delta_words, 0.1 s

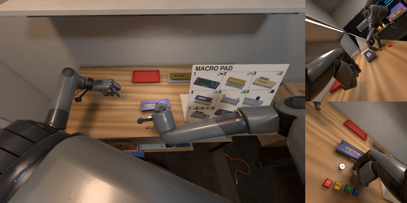R 32 580 289, 0 100 0, 10 0 100, 18, tips 17 29 124, 25 64 125, 6 62 124, -14 43 56. L -195 530 406, 53 85 6, -84 53 -10, 0, tips 23 -44 81, 23 -47 124, 6 -44 75, -13 -41 67. Head 22 56. Camera 596, 0 83 56, 100 0 0

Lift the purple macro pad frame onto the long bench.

R up 4 open 1t500499500i500500500m500501500r500499504 L right 0t500500500i500500500m500500501r500500500
